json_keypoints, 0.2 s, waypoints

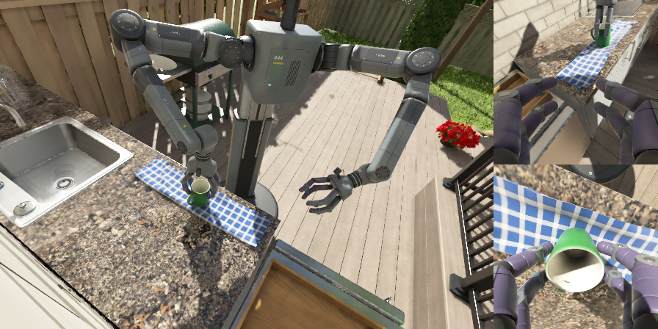R 382 -380 73, 10 -5 -99, 41 91 -1, 67, tips 23 -44 175, 22 43 176, -22 41 175, -22 -42 176. L 553 26 154, 0 -88 -47, -97 12 -23, 60, tips 22 40 176, 22 -39 176, -22 -40 176, -22 39 176. Camera 1010 -460 864, -66 28 -69, 26 96 14
{"right": {"points": [369.0, -373.4, 192.5, 363.5, -419.6, 73.6, 399.7, -340.1, 73.1], "thumb": [22.8, -43.7, 175.4], "index": [22.1, 42.9, 175.5], "middle": [-22.1, 41.4, 175.4], "ring": [-22.1, -42.2, 175.6]}, "left": {"points": [553.8, 131.5, 210.2, 514.8, 30.6, 144.5, 592.0, 20.7, 162.7], "thumb": [22.0, 39.7, 176.1], "index": [22.1, -39.3, 175.8], "middle": [-22.1, -39.5, 175.8], "ring": [-22.1, 39.4, 175.9]}}

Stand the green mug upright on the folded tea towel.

{"right": {"points": [368.6, -372.9, 192.8, 358.6, -429.2, 74.0, 403.8, -329.7, 73.3], "thumb": [22.3, -55.8, 175.5], "index": [22.1, 55.5, 175.5], "middle": [-22.1, 54.9, 175.4], "ring": [-22.1, -56.7, 175.6]}, "left": {"points": [553.8, 131.5, 210.2, 514.8, 30.7, 144.6, 592.1, 20.7, 162.7], "thumb": [22.0, 39.4, 175.9], "index": [22.1, -39.5, 175.7], "middle": [-22.1, -39.4, 176.1], "ring": [-22.1, 39.5, 175.6]}}
